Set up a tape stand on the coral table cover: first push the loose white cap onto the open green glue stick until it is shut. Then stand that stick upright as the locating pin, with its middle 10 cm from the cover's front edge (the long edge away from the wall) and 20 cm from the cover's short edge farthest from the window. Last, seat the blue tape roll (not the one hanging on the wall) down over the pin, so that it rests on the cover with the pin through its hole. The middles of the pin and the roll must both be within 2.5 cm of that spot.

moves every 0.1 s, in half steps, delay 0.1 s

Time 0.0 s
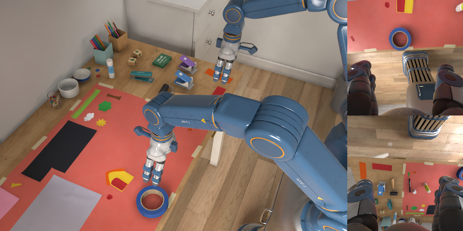C548 R548690483500600500457500410115t500428616i515570617m485570617e615612452 L492707393500600500543500590115t500572616i515429617m485429617e548621350

hold
R500504500 L500504500
R500518500e500518500 L500518500e500518500
R500534500e500536500 L501534499e500536500
R501546499e500544500 L501546499e500544500
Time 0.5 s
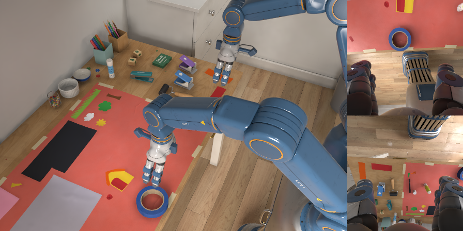C548 R548693483500600500457500410115t500428616i515570617m485570617e615613452 L492710393500600500543500590115t500572616i515429617m485429617e547622350

R500548500e500542500 L500546500e499542501
R501544501e499540501 L500546500e499542501
R503540500e500540500 L500540500e500540500
R501536499e501540499 L501536499e501538499
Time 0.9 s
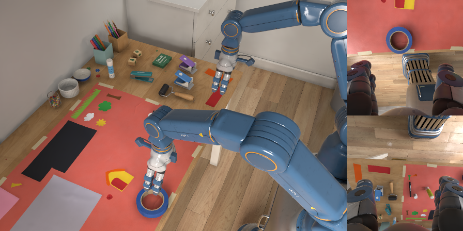C548 R548703484500600500457500410115t500428616i515570617m485570617e614623452 L492721393500600500543500590115t500572616i515429617m485429617e547632351

R501526499e504538499 L501526499e504536496
R500510500e504522499
R500500500
L501498501
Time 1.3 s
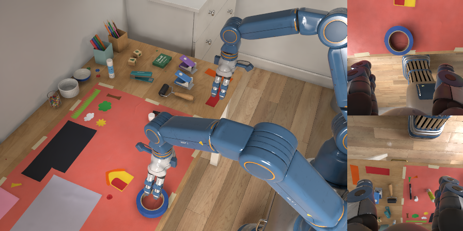C548 R548708483500600500457500410115t500428616i515570617m485570617e615630452 L492725393500600500543500590115t500572616i515429617m485429617e548639350

hold
hold
R490506501501496501500t500501500i500497500m500497500
R477512503501492504500t500508500i500492500m500492500
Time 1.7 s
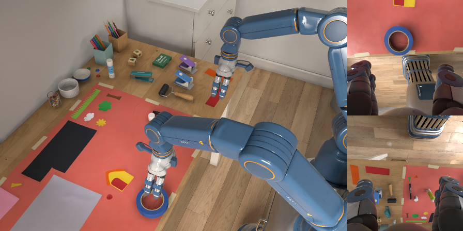C548 R548708483500600500457500410115t500428616i515570617m485570617e615630452 L492725393500600500543500590115t500572616i515429617m485429617e548639350

R462520505501488507500t500512500i500488500m500488500
R451526505504484510500t500511499i500489499m500489499
R441530506504482513500t500510499i500490499m500490499
R436532508504480513500t500511499i500489499m500489499
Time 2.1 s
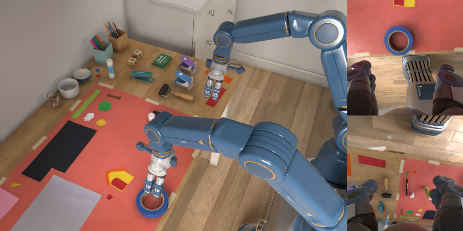C548 R538713484494600502467500406096t500440616i515558618m485558618e610633453 L492725393500600500543500590115t500572616i515429617m485429617e548639350

R435534509504478513500t500512500i500488500m500488500 L500500500
R434534508504478513500t500512500i500488500m500488500
R435534509506478514500t500512500i500487500m500487500
R434534508506478514500t500512500i500488500m500488500
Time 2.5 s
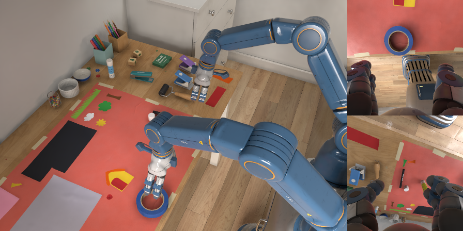C548 R522722487483598503485501401068t500454616i515544617m485544617e598642457 L492726393500600500543500590115t500572616i515429617m485429617e548639350

R434534508504478513500t500512500i500488500m500488500
R434534508504478513500t500512500i500488500m500488500
R435534509506478514500t500502500i500498500m500498500
R435534509506478514500t500509497i500493498m500493498
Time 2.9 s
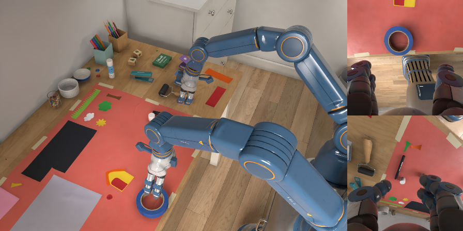C548 R509729488475597503500503400046t500465616i515533617m485533617e591649459 L492726393500600500543500590115t500572616i515429617m485429617e548639350

R435536509506478514500t500504500i500496500m500496500
R434536508504478513500t500506498i500495499m500495499
R435536506503478514500t500511496i500490497m500490497
R436536508504480516500t500500501i500500501m500500501
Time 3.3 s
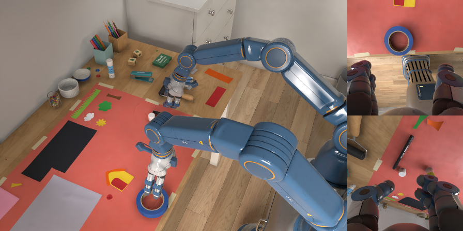C548 R494737490465594501517507402036t500470615i515529617m485529617e583662463 L492726393500600500543500590115t500572616i515429617m485429617e548639350

R441538509506480514500t500505499i500496499m500496499
R445540508506482511500t500495503i500503502m500503502
R459538505501490507500
R475532503500496503500
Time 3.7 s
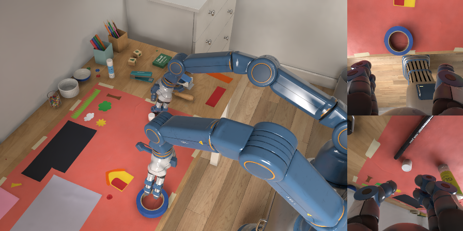C548 R480747492457590498530512405033t500472615i515527617m485527617e574683463 L492726393500600500543500590115t500572616i515429617m485429617e548639350

R486518503
R493508499
R496502499
hold
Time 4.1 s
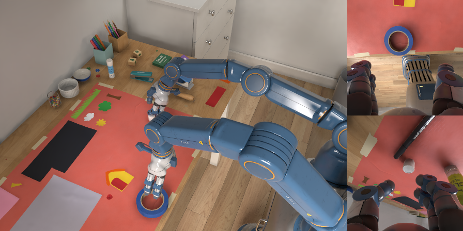C548 R478750492456590498530512406036t500470616i515528617m485528617e572688462 L492726393500600500543500590115t500572616i515429617m485429617e548639350

hold
hold
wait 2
R501520501
R501538501
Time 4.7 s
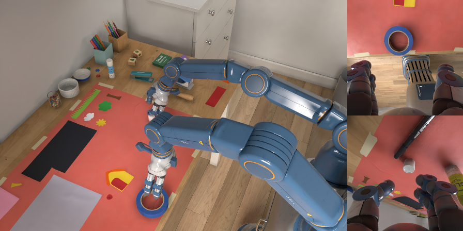C548 R478750492456590498530512406036t500470616i515528617m485528617e571689462 L492726393500600500543500590115t500572616i515429617m485429617e548639350

R500544500
R500540500
R500532500
R500524500
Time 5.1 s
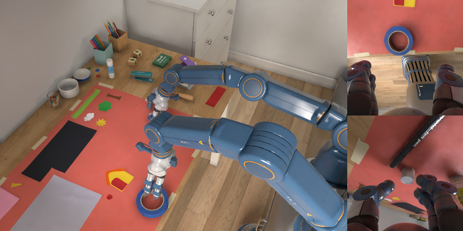C548 R478759492456590498530512406036t500470616i515528617m485528617e571694462 L492726393500600500543500590115t500572616i515429617m485429617e548639350

R501512501
hold
hold
hold
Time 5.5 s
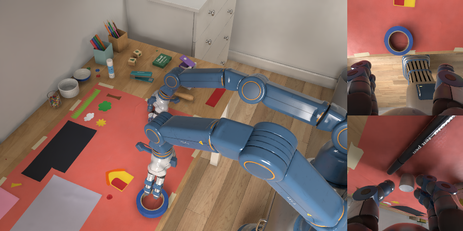C548 R478762492456590498530512405036t500470616i515528617m485528617e570697462 L492726393500600500543500590115t500572616i515429617m485429617e548639350

Rt500506500i500494500m500494500
Rt500512500i500489500m500489500
Rt500503499i500498499m500498499
Rt500507497i500494498m500494498
Rt500509496i500492497m500492497
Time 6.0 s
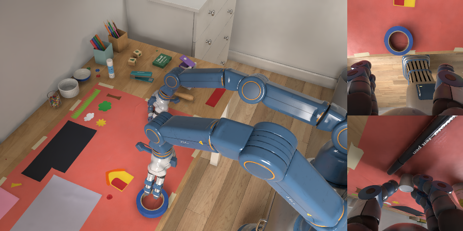C548 R478762492456590498530512406024t500476616i515523617m485522617e570697462 L492726393500600500543500590115t500572616i515429617m485429617e548639350

Rt500506498i500494499m500494499
Ri500496499m500496499
Ri500495498m501495498
R500490497t500505498
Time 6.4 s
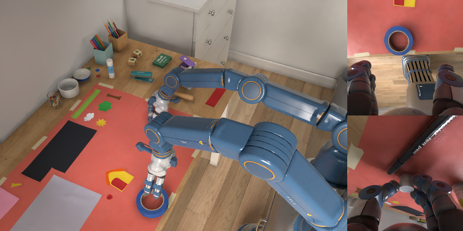C548 R478762492456590498530512406020t500479615i515521617m484521617e570697462 L492726393500600500543500590115t500572616i515429617m485429617e548639350

R501470496
R501444493i499495498
R501420490i499494497m500494497
R503406486503500500500
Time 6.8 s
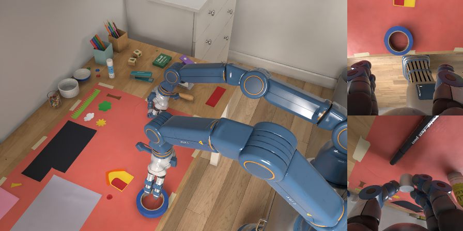C548 R478753491456590498530512405019t500479615i516521617m485521617e571691462 L492726393500600500543500590115t500572616i515429617m485429617e548639350

R504400484510500499500t500506498
R505416466514500497500m501494497
R508450432514500497500t500506497i499494497
R513480412516502498500m501493497
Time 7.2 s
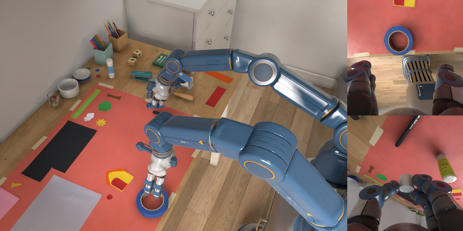C548 R479734482457590506530521407019t500479615i516520617m484520617e575669457 L492726393500600500543500590115t500572616i515429617m485429617e548639350

R515496408516502498500t500507497i499493497e505426435
R512502422514500497500
R509504445510500499500
R505502469506500500500i498493497m502493497
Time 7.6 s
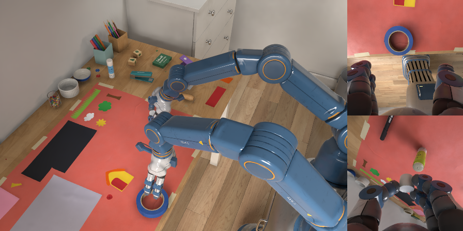C548 R481734466458590515530529409019t500479615i516520617m484520617e575658446 L492726393500600500543500590115t500572616i515429617m485429617e548639350

R501500487501500499500
hold
hold
R503500500
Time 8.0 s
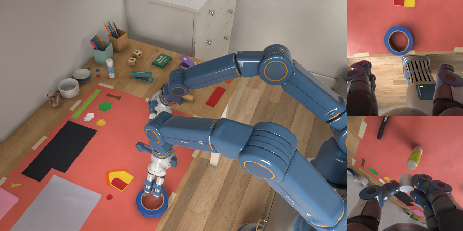C548 R482734464459590516530530410019t500479615i515520617m484520617e575656443 L492726393500600500543500590115t500572616i515429617m485429617e548639350

hold
hold
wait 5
R509506503494500503500
R517512506487500504500
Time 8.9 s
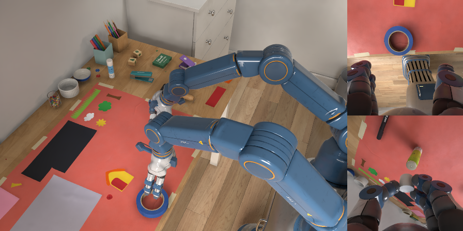C548 R482734464459590516530530410019t500479615i515520617m484520617e575656443 L492726393500600500543500590115t500572616i515429617m485429617e548639350

R520512505484498504500
R517512506487498504500
R510514501493500501500
R503514500
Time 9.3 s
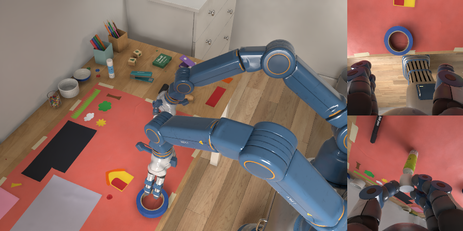C548 R486737465456589507530523407019t500479615i515520617m484520617e579655449 L492726393500600500543500590115t500572616i515429617m485429617e548639350

R500512500
R501508501i497492496m503492496
R501506501
R501504501
